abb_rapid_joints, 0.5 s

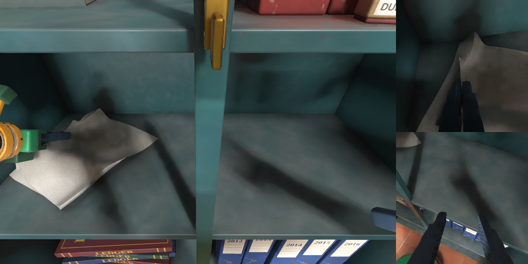R joints 150 84 -65 131 -51 106 45, 248 -209 166, 68 25 -69, 34 -94 -1, 44. L joints 108 77 -98 98 -104 47 23, 519 331 43, 81 -5 -58, -6 -100 -1, 3. Torso joints 568. Head 0 38. Camera 138 1 350, 79 0 -61, 0 -100 0
T_ROB_R: MoveAbsJ [150.0,83.7,-65.0,130.8,-51.2,105.9,44.8], vmax, fine, tool0;
T_ROB_R: g_MoveTo 44.2;
T_ROB_L: MoveAbsJ [107.8,77.2,-98.3,97.6,-104.3,46.7,23.0], vmax, fine, tool0;
T_ROB_L: g_MoveTo 2.5;
Set_torso [567.8];
Set_head [0.1,37.7];

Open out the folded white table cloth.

T_ROB_L: MoveAbsJ [112.6,74.4,-94.1,98.9,-103.5,55.1,25.5], vmax, fine, tool0;
T_ROB_L: g_MoveTo 0.5;
